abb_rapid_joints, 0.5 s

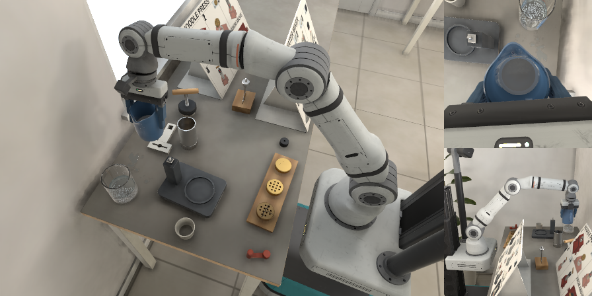R joints -4 36 61 15 84 84, 691 100 188, -3 26 -96, 99 13 1, 76. Torso joints 317. Base. Camera 312 505 794, 21 -54 -82, -93 -37 1
MoveAbsJ [-3.7,36.0,60.6,15.4,84.2,84.4], vmax, fine, tool0;
g_MoveTo 76.4;
Set_torso [317.2];
Set_base [0.0,0.0,0.0];

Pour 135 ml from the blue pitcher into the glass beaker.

MoveAbsJ [2.8,26.6,75.9,20.1,79.0,83.5], vmax, fine, tool0;
g_MoveTo 66.6;
Set_base [0.2,0.0,0.0];
